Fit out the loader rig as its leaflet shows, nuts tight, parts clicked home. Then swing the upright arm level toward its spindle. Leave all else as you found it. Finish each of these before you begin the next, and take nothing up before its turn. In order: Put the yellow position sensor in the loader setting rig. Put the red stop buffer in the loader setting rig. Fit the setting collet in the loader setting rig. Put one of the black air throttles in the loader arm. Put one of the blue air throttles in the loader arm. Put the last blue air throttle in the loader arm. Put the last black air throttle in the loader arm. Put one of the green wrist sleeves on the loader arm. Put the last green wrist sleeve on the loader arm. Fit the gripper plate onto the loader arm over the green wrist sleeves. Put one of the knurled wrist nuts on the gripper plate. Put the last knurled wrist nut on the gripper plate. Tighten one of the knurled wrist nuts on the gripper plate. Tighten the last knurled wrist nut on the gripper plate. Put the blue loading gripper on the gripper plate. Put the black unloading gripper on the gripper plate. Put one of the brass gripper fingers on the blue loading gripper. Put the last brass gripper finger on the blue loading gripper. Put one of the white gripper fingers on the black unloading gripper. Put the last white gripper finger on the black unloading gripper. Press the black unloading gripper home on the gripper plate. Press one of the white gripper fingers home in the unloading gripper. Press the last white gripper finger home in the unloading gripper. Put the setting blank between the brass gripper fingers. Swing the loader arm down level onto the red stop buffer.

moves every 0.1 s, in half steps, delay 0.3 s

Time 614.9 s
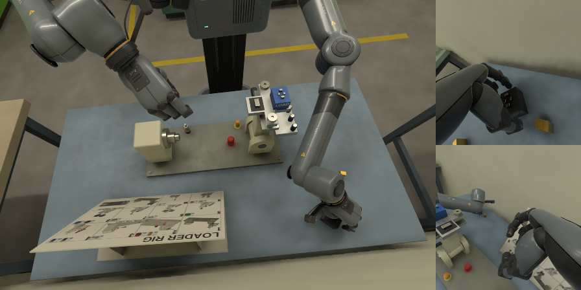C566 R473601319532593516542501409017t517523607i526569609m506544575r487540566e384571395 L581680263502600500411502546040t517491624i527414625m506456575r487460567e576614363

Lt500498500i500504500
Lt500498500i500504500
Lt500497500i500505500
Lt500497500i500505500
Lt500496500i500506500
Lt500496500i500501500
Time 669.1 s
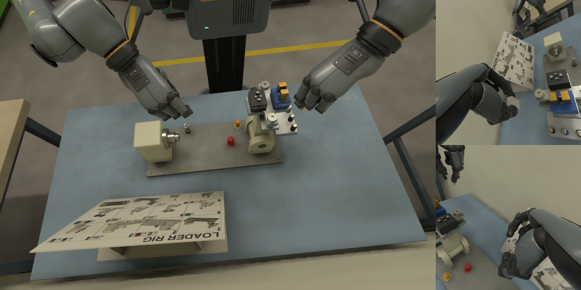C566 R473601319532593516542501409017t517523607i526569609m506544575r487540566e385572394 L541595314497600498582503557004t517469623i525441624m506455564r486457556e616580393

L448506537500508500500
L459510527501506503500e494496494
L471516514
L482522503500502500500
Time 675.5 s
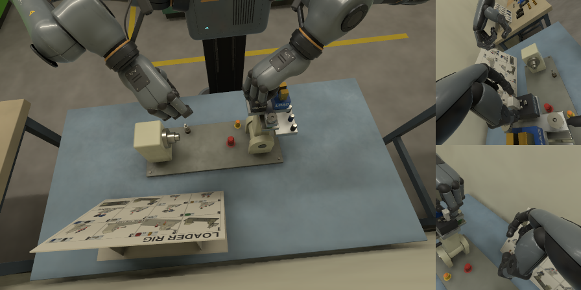C566 R473601319532593516542501409017t517523607i526569609m506544575r487540566e385572394 L520607328497600498589504545019t517478624i526430625m506456573r487460565e615583389

L500496500
L500492500
L500484500
L502476501
L502472501
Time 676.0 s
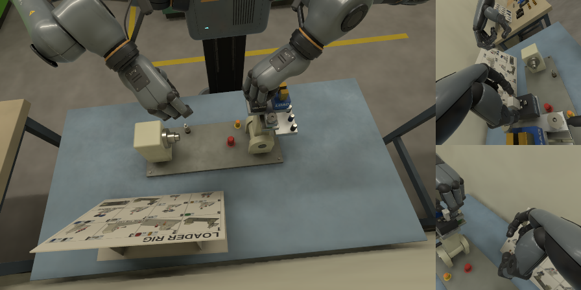C566 R473601319532593516542501409017t517523607i526569609m506544575r487540566e385572394 L520607328497600498589504545019t517478624i526430625m506456575r487460566e615583389

L507472500
L523478497501496498500
L540482495501492498500
L561488491501490498500
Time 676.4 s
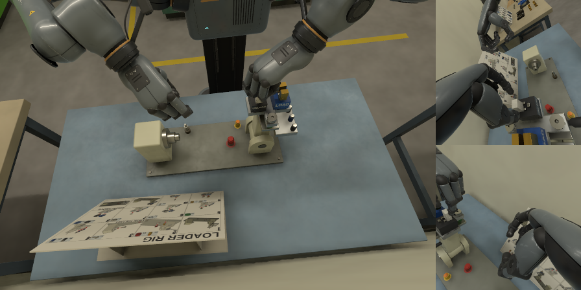C566 R473601319532593516542501409017t517523607i526569609m506544575r487540566e385572394 L521602328497600498589504545019t517478624i526430625m506456575r487460566e614581389

L579492488502488497500
L583496488502486497500
L583500488502484497500e521490544
L582504490502482497500
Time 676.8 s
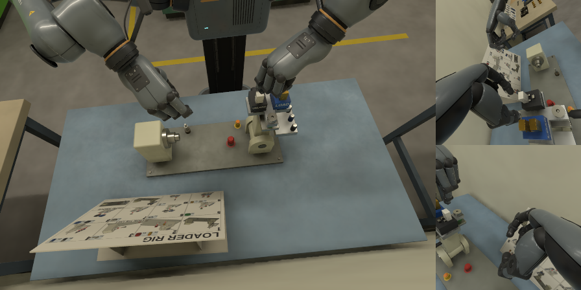C566 R473601319532593516542501409017t517523607i526569609m506544575r487540566e385572394 L531598326498600499586503551019t517479624i526429625m506456575r487460566e618580395

L586508492503480499500
L586514494503478502500
L584516495503478502500
L579518495503478502500
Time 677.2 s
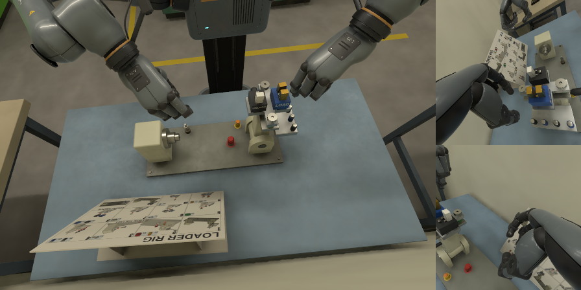C566 R473601319532593516543501409017t517523607i526569609m506544575r487540566e385572394 L550599324500600500579500561019t517479624i526429625m506456575r487460566e623579406

L569516496503480502500
L550512497503484502500
L533508498503490499500
L516504500
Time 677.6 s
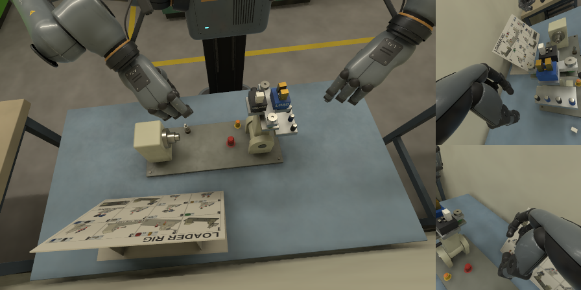C566 R473601319532593516543501409017t517523607i526569609m506544575r487540566e385572394 L567602323497600502568500573019t517479624i526429625m506456575r487460566e625578416

L504502500
hold
hold
hold
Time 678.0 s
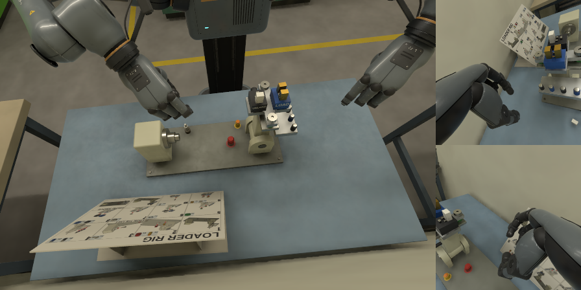C566 R473601319532593516542501409017t517523607i526569609m506544575r487540566e385572394 L574604322497600504563499577019t517479624i526429625m506456575r487460566e626578418

hold
R499500497 B499500500
R500500493 B497500500
R502500489 B494500500
R503500488 B492500500
R501498482 B490500500
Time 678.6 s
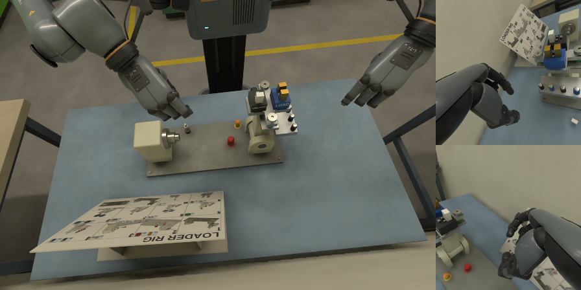C566 R473601319532593516542501409017t517523607i526569609m506544575r487540566e385572394 L574604323497600504563499577019t517479624i526429625m506456575r487460566e626578419

R501498478 B489500500
R503500474 B487500500
R504502472 B486500500
R503500471 B485500500
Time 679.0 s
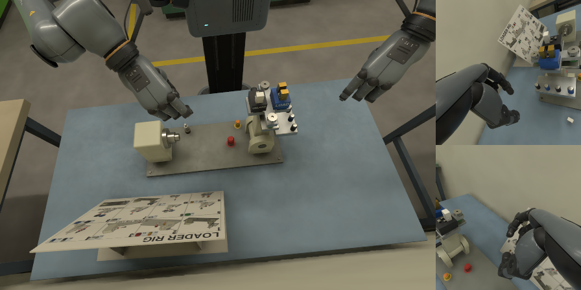C566 R473601319532593516542501409017t517523607i526569609m506544575r487540566e386572395 L573604327497600504563499577019t517479624i526429625m506456575r487460566e625578423

R503498471 B485500500
R502500469 B484500500
R502500469 B484500500
R503500471 B485500500
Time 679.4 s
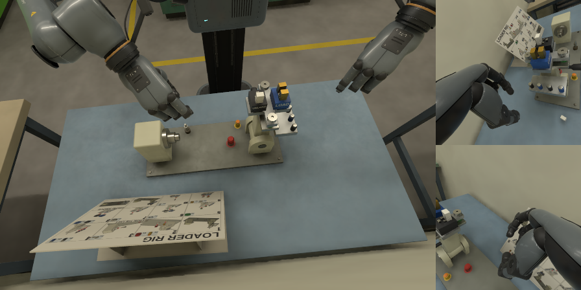C566 R474601319532593516543501410017t517523607i526569609m506544575r487540566e388573396 L573604333497600503563499577019t517479624i526429625m506456575r487460566e625578429

R503498474 B487500500
R502500476 B488500500
R501500478 B489500500
R502500480 B490500500
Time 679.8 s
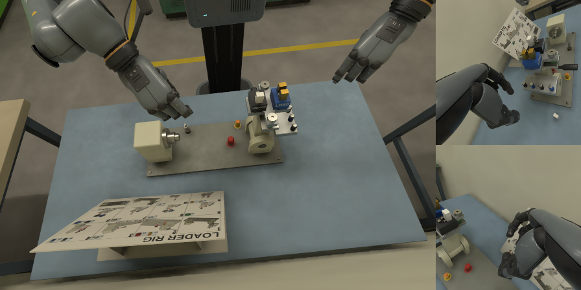C566 R473601319532593516543501410017t517523607i526569609m506544575r487540566e390574398 L572604340497600503563499577019t517479624i526429625m506456575r487460566e624578436

R501500487 B492500500
R501500491 B495500500
B497500500
hold
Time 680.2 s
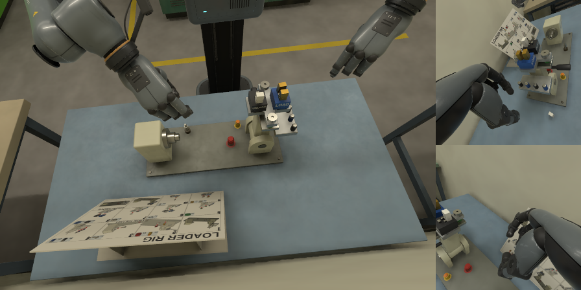C566 R473601319532593516543501410017t517523607i526569609m506544575r487540566e391574399 L572604344497600503563499577019t517479624i526429625m506456575r487460566e624578440

R501500498
hold
R500500500
hold
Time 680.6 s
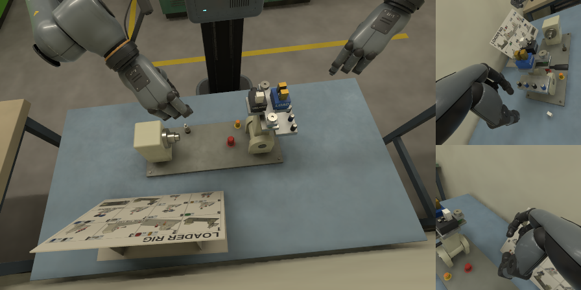C566 R473601319532594516542501409017t517523607i526569609m506544575r487540566e392574400 L571604345497600504563499577019t517479624i526429625m506456575r487460566e624578441

hold
L500506500500496500500
L499514502500490500500
L499528502499482502500
L499540502499476502500
L501546503499470502500
L501550503499468502500
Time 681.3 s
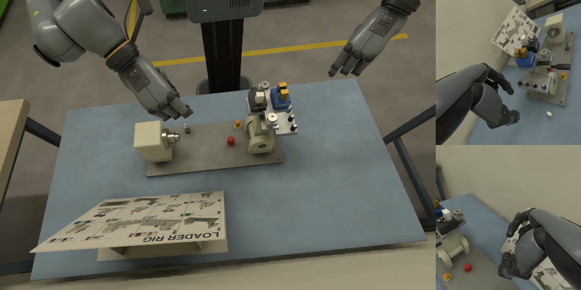C566 R473601319532593516542501409017t517523607i526569609m506544575r487540566e392574400 L571607345497600503558499582019t517479624i526429625m506456575r487460566e624578443

L498552503499468502500
L496552502499466502500
L498552503499466502500
L498552503499468502500
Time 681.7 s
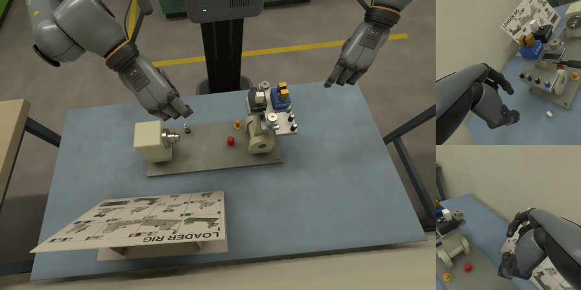C566 R473601319532593516542501409017t517523607i526569609m506544575r487540566e392574400 L571618346495600502537500593019t517479624i526429625m506456575r487460566e624577448

L498552503499468502500
L495552504499466502500
L495554504499466502500
L496556502499470502500
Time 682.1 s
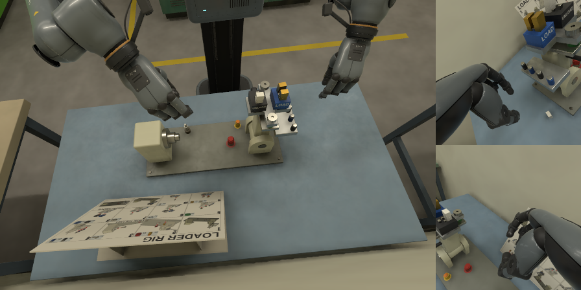C566 R473601319532593516542501409017t517523607i526569609m506544575r487540566e392574400 L571629346493600500513501599019t517479624i526429625m506456575r487460566e625578449

L492556502499476502500
L489560503499482502500
L484566500
L479570500500496500500
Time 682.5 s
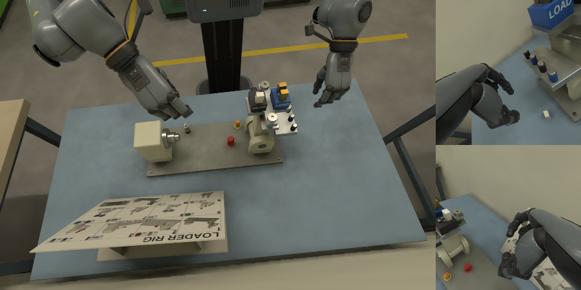C566 R473601319532593516542501409017t517523607i526569609m506544575r487540566e392574400 L570641347492600498491501600019t517479624i526429625m506456575r487460566e626583446

L479570500e500542472
L480566498
L482558499
L487550499
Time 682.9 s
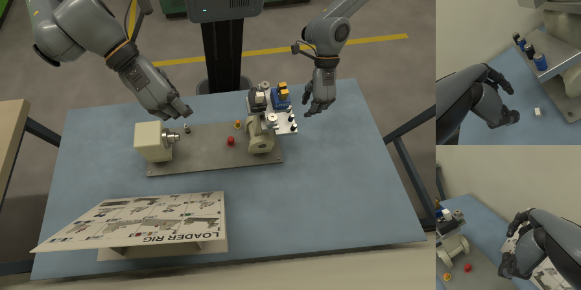C566 R473601319532593516542501409017t517523607i526569609m506544575r487540566e392574400 L566656347492600498486501599019t517479624i526429625m506456575r487460566e626593441

L491540499
L491532499
L491528499
L491526499
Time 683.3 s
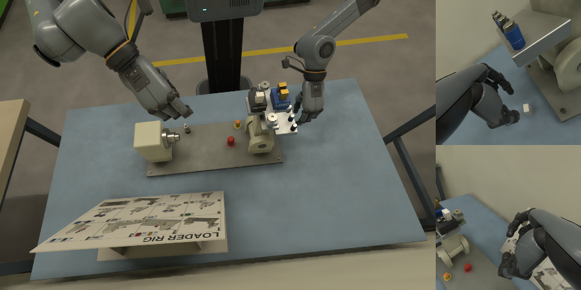C566 R473601319532594516542501409017t517523607i526569609m506544575r487540566e391574400 L563667346492600498486501599019t517479624i526429625m506456575r487460566e625601437

L496518500
L498510499
L498504499
hold
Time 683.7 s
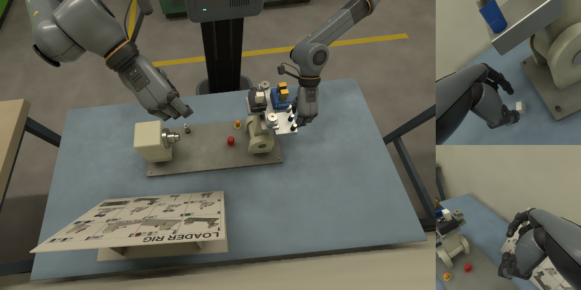C566 R473601319532593516542501409017t517523607i526569609m506544575r487540566e391574400 L561672346492600498486501599019t517479624i526429625m506456575r487460566e625605435

hold
L500500500
hold
L500502500
L499506502
L499510502500498500500
L498514499499496502500
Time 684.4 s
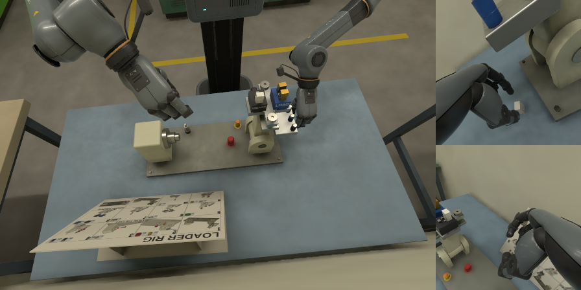C566 R473601319532593516542501409017t517523607i526569609m506544575r487540566e391574400 L561673346492600497486501599019t517479624i526429625m506456575r487460566e625606435

L498514499
L500514500
L502514501
L499514502
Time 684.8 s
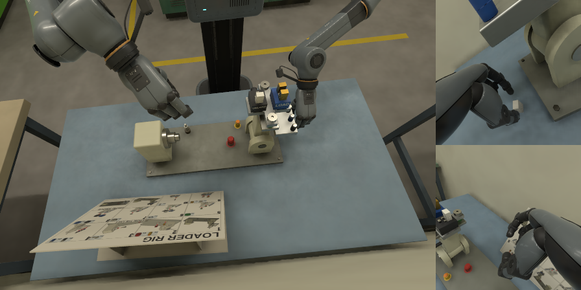C566 R473601319532593516542501409017t517523607i526569609m506544575r487540566e391574400 L560676346491600497484502599019t517479624i526429625m506456575r487460566e624608435

L499514502
L500514500e499502495
L500510500
L501504498
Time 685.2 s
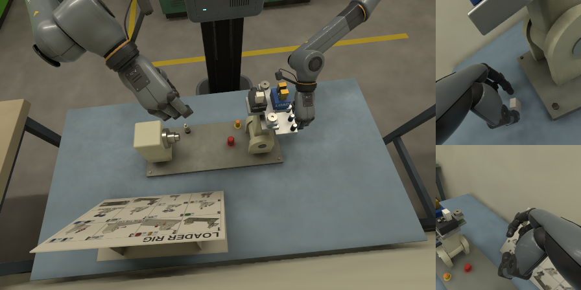C566 R473601319532593516542501409017t517523607i526569609m506544575r487540566e391574400 L560679346491600497484502599019t517479624i526429625m506456575r487460566e624610435

L500502500
hold
hold
hold
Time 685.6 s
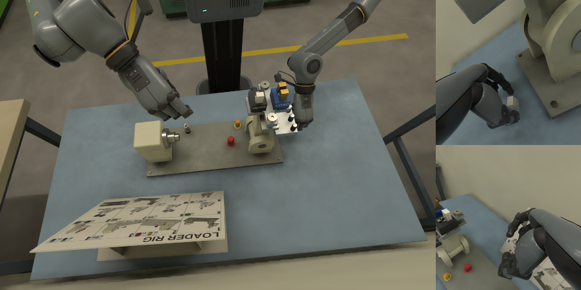C566 R473601319532593516542501409017t517523607i526569609m506544575r487540566e392574400 L560680346491600497484502599019t517479624i526429625m506456575r487460566e624610434

Lt500494500i499506500
hold
Lt500494500i499506500
Lt500495500i499506500
Lt500496500i499506500
Lt500495500i499506500
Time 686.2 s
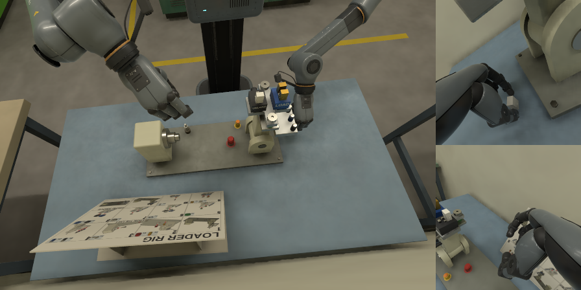C566 R473601319532593516542501409017t517523607i526569609m506544575r487540566e392574400 L560681346491600497484502599011t517474624i525435625m506456575r487460566e624610434

Lt500499499i500503499
Lt501493498i500508497m500500499r500500499
Lt502487496i499513495m500500497r500500497
Lt502483495i499515494
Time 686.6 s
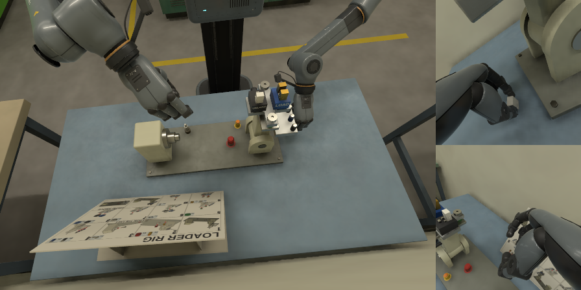C566 R473601319532593516542501409017t517523607i526569609m506544575r487540566e392574400 L560680346491600497484502599006t517470624i525439626m506456575r487460566e624610434

Lm500500497r500500497
Li499515494m500500497r500500497
Lm500500497r500500497
Lm500500497r500500497
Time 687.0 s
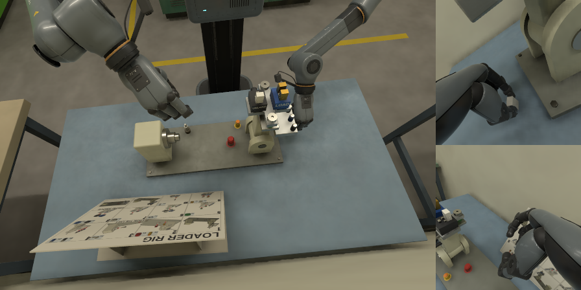C566 R473601319532593516542501409017t517523607i526569609m506544575r487540566e392574400 L560681346491600497484502599004t516469623i525441625m506456572r487460564e624610434

hold
Lm500500497r500499497
hold
L500498500t505485495m500500497
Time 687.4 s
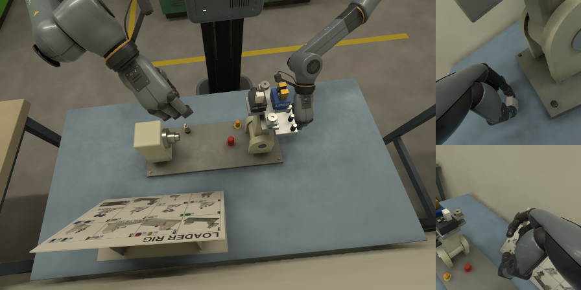C566 R473601319532593516542501409017t517523607i526569609m506544575r487540566e392574400 L560681346491600497484502599003t515469623i525441625m506456568r487460560e624610434

L500494500m500499498r500499499
L499486502
L499480502
L502468501
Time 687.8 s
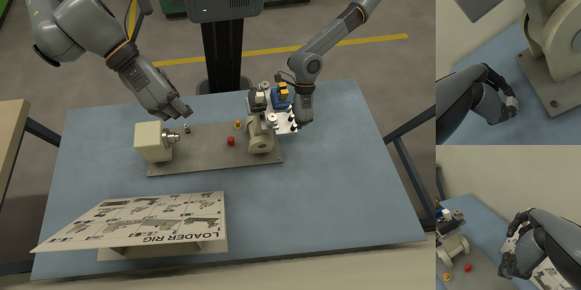C566 R473601319532593516542501409017t517523607i526569609m506544575r487540566e392574400 L560680346491600497484502599004t516469623i525441625m506456565r487458557e624609434

L507454500501502498500
L514438499501506498500
L521426500500510500500
L525416501500512500500
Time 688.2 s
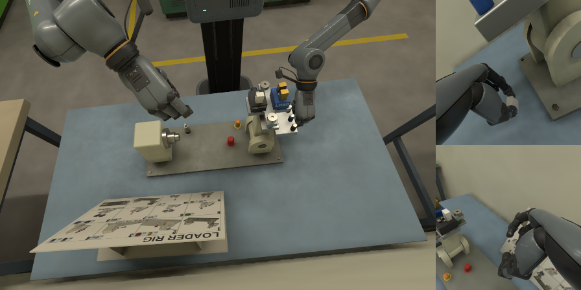C566 R473601319532593516542501409017t517523607i526569609m506544575r487540566e392574400 L561673346492600497485502599004t516469623i525441625m506455564r487458557e625605435

L527410502500512500500
L522406501500516500500
L516404500500522500500
L505404499502526501500
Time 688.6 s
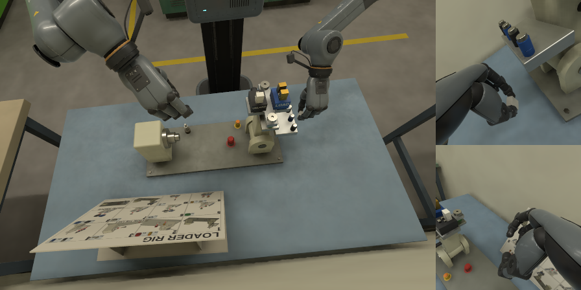C566 R473601319532593516543501409017t517523607i526569609m506544575r487540566e392574400 L566656346491600497493502600004t516469623i525441625m506455564r487458557e626592442

L498404499502530501500
L496404500500532500500
L494406499500532500500
L492406498503532499500
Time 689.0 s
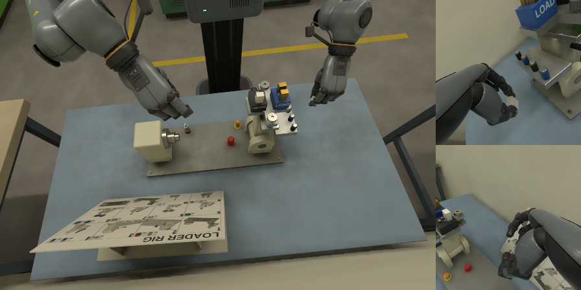C566 R473601319532593516543501409017t517523607i526569609m506544575r487540566e392574400 L568635346491600499512502599004t516469623i525441625m506455564r487458557e625581448

L491406499503534499500
L486410496502534501500
L480422495500534500500e494498462
L468440491500532500500
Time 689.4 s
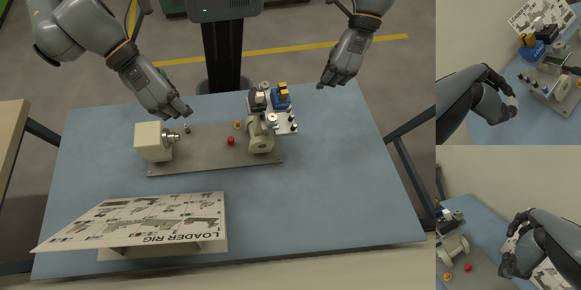C566 R473601319532594516542501409017t517523607i526569609m506544575r487540566e392574400 L566617346492600501533502594004t516469623i525441625m506455564r487458557e624578447

L455456490500532500500
L445470487502534501500
L442474485502534501500
L441478487500532500500
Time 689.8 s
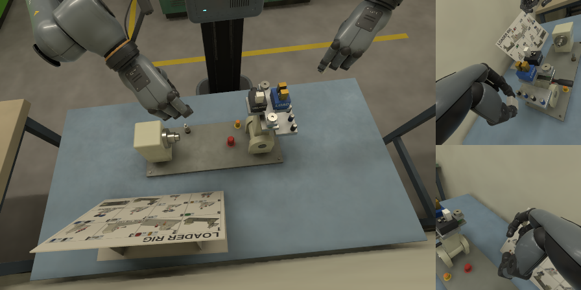C566 R473601319532594516542501409017t517523607i526569609m506544575r487540566e392574400 L559600344492600503558502581004t516469623i525441625m506455564r487458557e623578436

L441478487500532500500
L439480486500530500500e467502437
L438488483500524500500
L435498481500518500500
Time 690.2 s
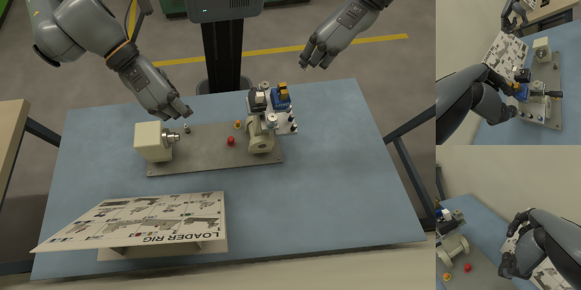C566 R473601319532594516542501409017t517523607i526569609m506544575r487540566e392574400 L546595341493600506577501564004t516469623i525441625m506455564r487458557e618581421

L431506479499512502500
L434512478499508502500
L441514482498506499500
L452518486
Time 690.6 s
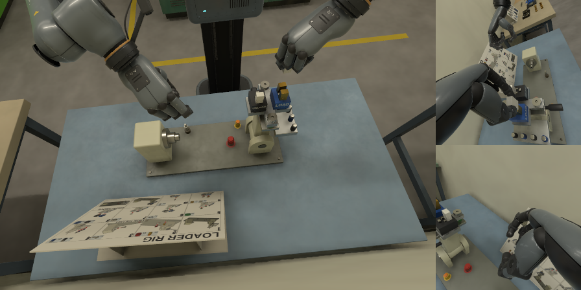C566 R473601319532594516542501409017t517523607i526569609m506544575r487540566e392574400 L532594337494600507585501552004t516469623i525441625m506455564r487458557e609582408

L468520491499502502500
L482522494
L490522497e499502497
L494520499
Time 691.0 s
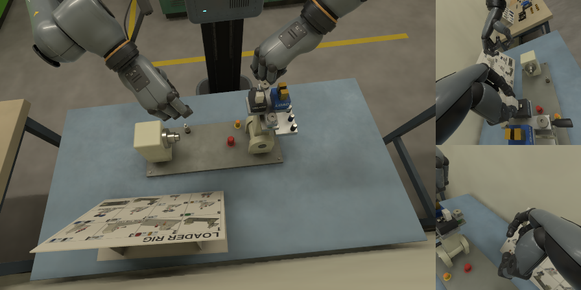C566 R473601319532593516542501409017t517523607i526569609m506544575r487540566e392575400 L521598334494600507587501549004t516469623i525441625m506455564r487458557e604583401

L497516501
L499514502
L502508501
L502504501
